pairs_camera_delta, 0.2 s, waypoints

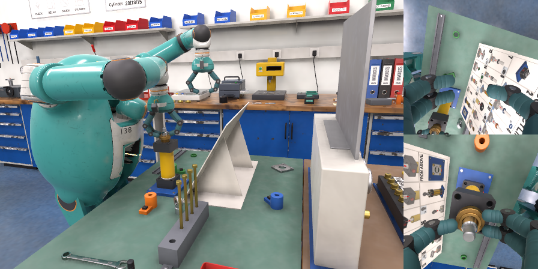R -128 6 988, 8 95 30, -99 5 9, 31, tips 0 -26 130, 12 22 131, -12 22 131. L 9 -171 1192, 4 96 26, 99 -1 -12, 41, tips 0 29 130, 12 -28 131, -12 -28 131. Base. Camera 457, -4 -96 -26

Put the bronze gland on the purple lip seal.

R: position x=+0 y=+4 z=+1 rotation rx=+0.0 ry=+0.0 rz=-0.1 grip=-15 thumb thumb_x=+0 thumb_y=+9 thumb_z=-4 index index_x=+0 index_y=-6 index_z=-2 middle middle_x=+0 middle_y=-7 middle_z=-3 | L: position x=+0 y=+0 z=+0 grip=+1 thumb thumb_x=+0 thumb_y=+0 thumb_z=+0 index index_x=+0 index_y=+0 index_z=+0 middle middle_x=+0 middle_y=+0 middle_z=+0 | base forward=+0 left=+0 turn_left=+0.0
